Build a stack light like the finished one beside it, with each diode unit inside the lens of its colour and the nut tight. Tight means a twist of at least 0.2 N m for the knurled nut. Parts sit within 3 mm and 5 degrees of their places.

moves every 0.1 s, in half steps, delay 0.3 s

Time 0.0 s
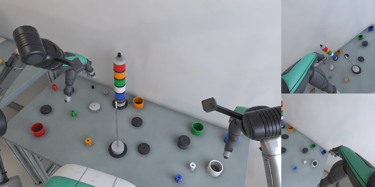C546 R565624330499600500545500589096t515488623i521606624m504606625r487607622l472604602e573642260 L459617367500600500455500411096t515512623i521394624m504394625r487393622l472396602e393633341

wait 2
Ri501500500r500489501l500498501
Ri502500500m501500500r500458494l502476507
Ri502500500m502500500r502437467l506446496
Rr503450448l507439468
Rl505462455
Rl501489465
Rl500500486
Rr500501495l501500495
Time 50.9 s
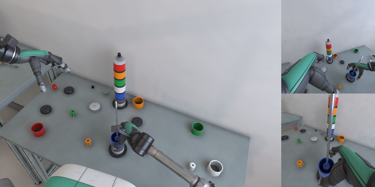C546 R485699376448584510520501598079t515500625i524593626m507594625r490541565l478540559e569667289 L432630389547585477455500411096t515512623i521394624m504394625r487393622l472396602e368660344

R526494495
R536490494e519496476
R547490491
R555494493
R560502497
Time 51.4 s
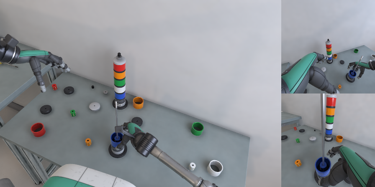C546 R489699375448584511520501598079t515500625i524593626m507594625r490540566l478539560e570668287 L432630389547585477455501411096t515512623i521394624m504394625r487393622l472396602e368660344

R560512501
R556520503
R550522506
R540520508
R534516506
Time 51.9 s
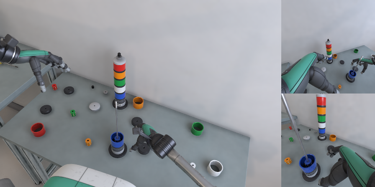C546 R504699374447584511520500598079t515500625i524593626m507594625r490540566l478539560e577670279 L432630389547585477455501411096t515512623i521394624m504394625r487393622l472396602e369660344

R527512505
R521510503
R512506503
hold
hold
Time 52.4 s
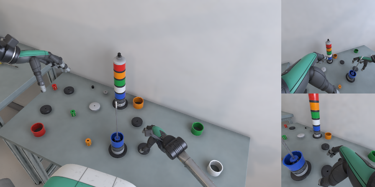C546 R513704375447584510520501598079t515500625i524593626m507594625r490540566l478539560e580674274 L432630389547585477455501411096t515512623i521394624m504394625r487393622l472396602e369660344

hold
Ri500501500m499499500
Rt500497500i498504500m499488499
Rt500493499i495508499m498462482
Rt500490499i493510499m499455463
Rt500491498i494508498m501469457
Rt500495499i496504499m501487472
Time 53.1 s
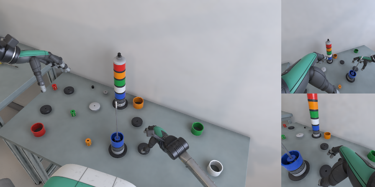C546 R514705376448584510520501598078t515498625i523597626m506585624r490540566l478539560e580674274 L432630389547585477455500411096t515512623i521394624m504394625r487393622l472396602e369660344

hold
Rm500499494
hold
R500502500t500506501i500495501
R500508500t500512501i500489502
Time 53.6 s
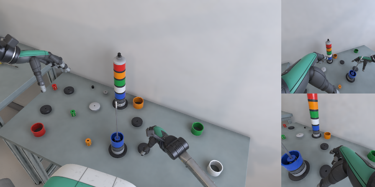C546 R514705376448584510520501598072t515488623i515606624m506543578r490540566l478539560e580674274 L432630389547585477455500411096t515512623i521394624m504394625r487393622l472396602e369660344

R500514500t500511501i500489501
R499518497t500505500
R499524497t500504500i500495500e502502497
R501530498t500505500i500496500m500499499
R500532500t500502500i500498500
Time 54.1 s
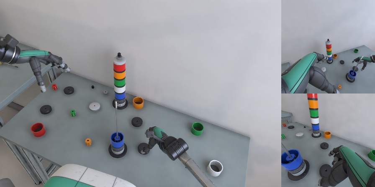C546 R514706376448584510520501598056t515499624i515595625m506544575r490540566l478539560e580675274 L432630389547585477455501411096t515512623i521394624m504394625r487393622l472396602e369660344

R501532498t500501500
R501526498
R500520500
R500516500
R500512500
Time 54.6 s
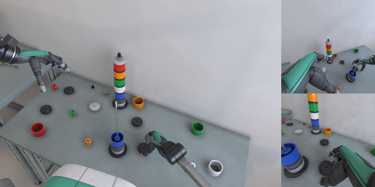C546 R515715375448585510520501598049t515503624i515590625m506543574r490540566l478539560e580677274 L432630389547585477455500411096t515512623i521394624m504394625r487393622l472396602e369660344

R501508498
hold
hold
hold
Rt500505500i500494500
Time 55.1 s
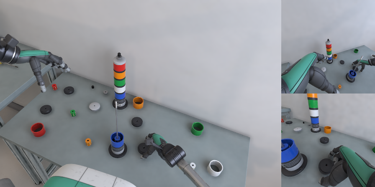C546 R515718375448584510520501598049t515503624i515590625m506543574r490540566l478539560e581679274 L432630389547585477455501411096t515512623i521394624m504394625r487393622l472396602e369660344

hold
Rt500505500i500494500
Rt500504500i500495500
Rt500504500i500495500
Rt500504500i500495500
Rt500504500i500495500
Ri499500500
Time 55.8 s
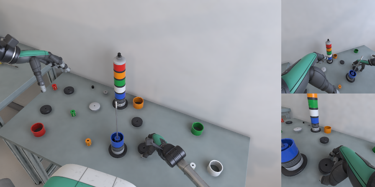C546 R515718375448584510520501598040t515509624i515583625m506543574r490540566l478539560e581679273 L432630389547585477455500411096t515512623i521394624m504394625r487393622l472396602e369660344

Rt500505500i500495500l501500499
Rt500511499i501488499m500500497r500500497l501500497
Rt501516498i502482497
Rt501516498m501500497r500500497l501500497
Rt501519498i502481497m501500497r500500497l501500497
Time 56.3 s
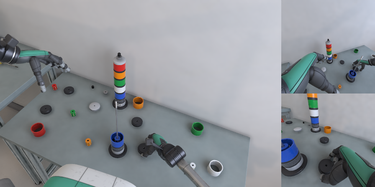C546 R515718375448584510520501598034t515512625i515579625m506543574r490540566l479539559e581679273 L432630389547585477455501411096t515512623i521394624m504394625r487393622l472396602e369660344

R500492500m500500497
R500478500m500500497r500500497l500500498
R498460499t500518497m500500497r500501497l500500498
R497448498t500517496i501484496m500500497l500501498
R497432498t500512497i500489497m500500497r500501497l500501498
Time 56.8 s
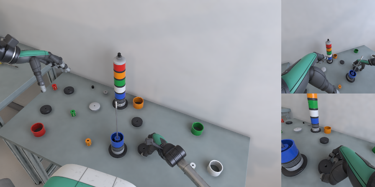C546 R515717376447584511520500598028t516516625i516574625m506543568r490540561l479539555e581679273 L432630389547585477455500411096t515512623i521394624m504394625r487393622l472396602e369660344

R494418499t500508499i500493499m500501498r500501498
R490410497t499491503i498510504m500500509r500499508l500499507e491460507
R488408497t499494503i499507504
R487410495t499497503i499504503
R488408493t500503501i500497501
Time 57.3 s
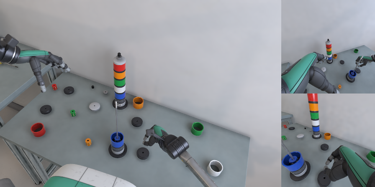C546 R514700375447584511520500598000t516537621i517554622m507544564r490541557l479540552e580673274 L432630389547585477455501411096t515512623i521394624m504394625r487393622l472396602e369660344

R488408493t500505500i500495500
R486408496t500506500i501494500e479458511
R485410498i501494500
R484408495t500504500i501494500
R487414495t500504500i501495499
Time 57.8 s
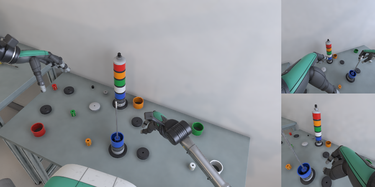C546 R510676374448584511520500598002t515534624i516558626m507543574r490540566l479539559e577664276 L432630389547585477455501411096t515512623i521394624m504394625r487393622l472396602e369660344

R487408499t500504500
R488406497t500505500i500498500
R485406493t500506498i500493498
R481412493t501512495i502486495m500500497r500500497l500501498e460454509
R473424498t502517493i504480492l501500497
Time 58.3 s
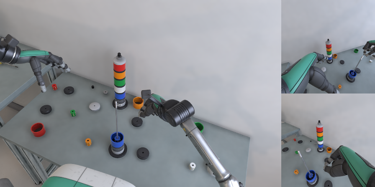C546 R507653374447584510520501598000t515539625i517552626m507543574r490540566l479539559e570653280 L432630389547585477455500411096t515512623i521394624m504394625r487393622l472396602e368659343

R460444504m500500497r500500497l501500497
R443458506m500500497r500500497l501501498
R431476506t501509497i501493497m500500497r500500497l500500498
R431486510t501507498i501495498m500500497r500501498l500501498
R444500511t502517494i503485494m500501498
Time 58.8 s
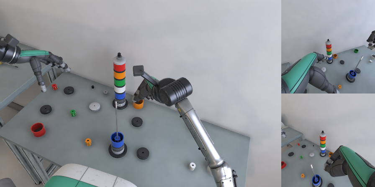C546 R501634373447584510520501598000t515540624i517549625m507543571r490540563l479539557e559642284 L432630389547585477455500411096t515512623i521394624m504394625r487393622l472396602e369660344

R465516507t502519493i503482493m500501498r500501498l500501498
R483526501m500500497r500501498
R494526499t502506499i501496499m500500498
R499518497t501502500i499501500m500500502r500500502l500499502
Rt502507499i500496499m500500505r500499504l500499504
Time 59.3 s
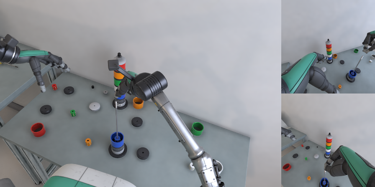C546 R486633376448585510520501598000t514541624i517549625m507544566r490541559l479541553e550639289 L432630389547585477455500411096t515512623i521394624m504394625r487393622l472396602e369660344

Rt502518493i502484493m500500503r500500502l500500502
R500500500t503519492i503481492m500500498r500501498l500501498
Rt502516493i500483493r500500497
Rt503516493i498483492m500500497r500500497
Rt504514494i500484493m500501497r500501498l500501498
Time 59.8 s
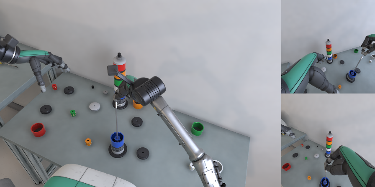C546 R485636376448584510520501598000t515543624i522551626m507544569r490541561l479540556e552640289 L432630389547585477455501411096t515512623i521394624m504394625r487393622l472396602e369660344

Rt504511496i500487495m500501498
Rt506516494i503483493r499501499
Ri503484493r499501499
Rt504501500i499500500m500499502r500500501l501499501
Rt505500501i500502501m500499505r500499504l501498504
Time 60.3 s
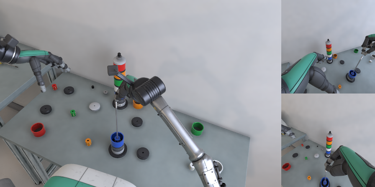C546 R485637376448584510520501598000t511543624i517550625m507545564r490542558l478542552e552640289 L432630389547585477455501411096t515512623i521394624m504394625r487393622l472396602e369660344

Rm500499507r500498506l501498505
Rt504513496i501490496l500499504
Rt504515495i502487495m500500501r500500501l500501500
Rt503503499i500499500m500500498r500501498l500501499
Rt504502500i500502501m499500500r501500500l500500501
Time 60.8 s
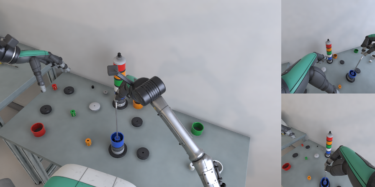C546 R485637376448584510520501598000t512540625i517551625m507544570r490541562l479539556e552640289 L432630389547585477455501411096t515512623i521394624m504394625r487393622l472396602e369660344

Rm500500503r500499502
Rt504511496i501492497m500500503l500499502
Rt504516495i502486495m500500499r500500499l500500499
Rt504516494i502486494m500500497r500500497l501500498
Rt505517494i503485494m500500497
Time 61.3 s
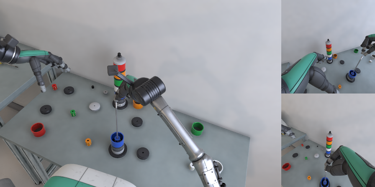C546 R485637376448584510520501598000t512541625i517551626m506543571r490540563l479540557e552640289 L432630389547585477455501411096t515512623i521394624m504394625r487393622l472396602e369660344

Rt505514495i502487495m500500497r500500497l501501498
Rt506516494i503486494m500500497l500500498
Rt505507498i501494498r500501498l500501498
Rt504506498i500495498m500500501r500501501l500500501
Rt504514495i499487495m500500501r500501500l500501500
Rm500501500
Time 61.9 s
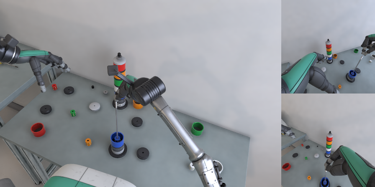C546 R485637376448584510520501598000t512543624i519549625m506544567r490540559l479540554e552640289 L432630389547585477455501411096t515512623i521394624m504394625r487393622l472396602e369660344

Rt505517494i503484494m500501498r500501498l500501498
Rt505511497i502491497m500501498
Rt505501500i500501500m500500501r500500501l500499501
Rm500499504r500499504l500498503
Rt504502500m500499506r500499505l500498504
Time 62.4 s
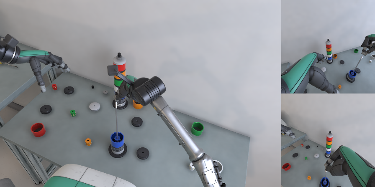C546 R485637376448584510520501598000t510542624i517548625m506545566r490542559l479541553e552640289 L432630389547585477455501411096t515512623i521394624m504394625r487393622l472396602e369660344

Rm500499505r500499505l501499504
Rm500500504
Rl500500502
Rr500500501
Rl500500501
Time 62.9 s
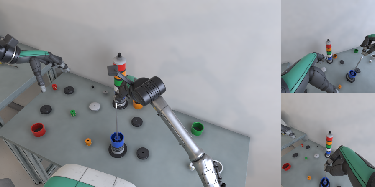C546 R485637376448584510520501598000t512539625i517549625m506543572r490541564l479539558e552640289 L432630389547585477455501411096t515512623i521394624m504394625r487393622l472396602e369660344

hold
hold
hold
Rm500500501
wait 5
R516498496
R533496492i499502501
R549498488t503494501i498511503
R559504487t503477501i498526503
R560522489t502469500i498533500e543518475
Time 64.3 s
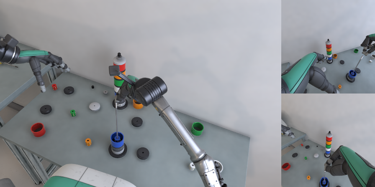C546 R487636375448585511520500598000t512539625i517549625m506544575r490540565l479539559e553640289 L432630389547585477455501411096t515512623i521394624m504394625r487393622l472396602e369660344

R553542490t501472498i500529498
R540566491
R530584492
R524592496
R524592496
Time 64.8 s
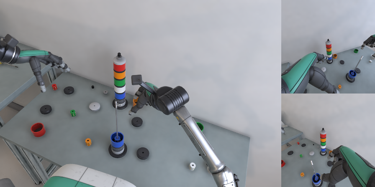C546 R501642372447584511520500598041t515509625i515586626m506544575r490540565l479539559e563645283 L432630389547585477455501411096t515512623i521394624m504394625r487393622l472396602e369660344

R524588496
R523588493e532536475
R522588494
R523590497
R522594499
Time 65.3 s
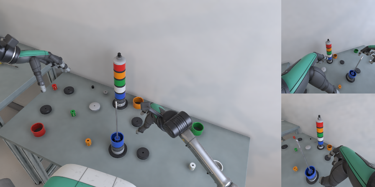C546 R508666371447584511520500598047t515504624i515590626m506544575r490540565l479539559e574657277 L432630389547585477455501411096t515512623i521394624m504394625r487393622l472396602e369660344

R520594498
R514592497e516534481
R508592498
R501584498
R501576498
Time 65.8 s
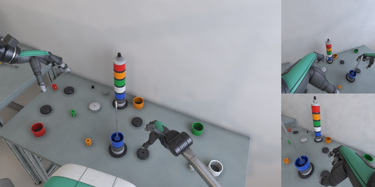C546 R513691370447584510520501598047t515504624i515590626m506544575r490540566l479539559e580668271 L432630389547585477455500411096t515512623i521394624m504394625r487393622l472396602e368660344

R500562500
R497550501
R497536501
R498526499
hold
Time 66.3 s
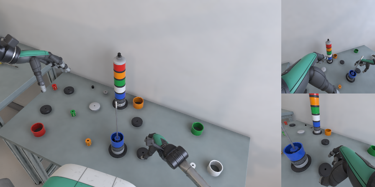C546 R514711370447584510520501598047t515504624i515590626m506544575r490540566l479539559e582676269 L432630389547585477455500411096t515512623i521394624m504394625r487393622l472396602e368660343

R501504498
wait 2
R498502499
R498504499
R498506499e501494503
R499506502
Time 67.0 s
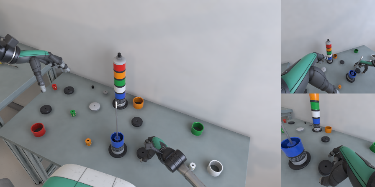C546 R514716370448584510520500598047t515504624i515590626m506544575r490540566l479539559e582678269 L432630389547585477455501411096t515512623i521394624m504394625r487393622l472396602e368660343

R499508502
R500504500
R499506497
R498506499
R497506501
